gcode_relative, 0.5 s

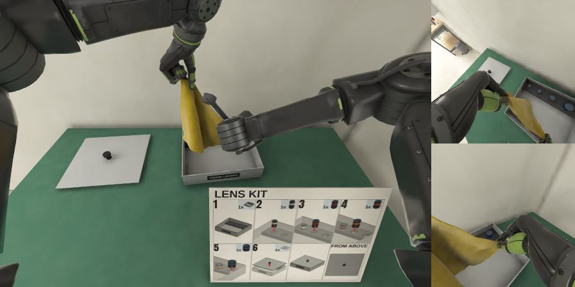R 541 -78 226, 50 22 -84, 61 -77 17, 0, tips 13 41 126, 19 51 126, 6 45 63, -10 43 56, -22 42 51. L 565 59 377, 9 -22 -97, -42 -89 17, 0, tips 12 -39 125, 18 -53 126, 7 -45 63, -10 -43 56, -22 -42 51. Base. Camera 104 -3 621, 68 -2 -73, -3 -100 0

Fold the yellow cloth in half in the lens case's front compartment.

T1 G91 G1 X0.2 Y0.6 Z0.6 A0.0 B0.1 C0.2 S0.0
T2 G91 G1 X0.0 Y0.3 Z0.1 A0.1 B0.0 C-0.2 S0.0
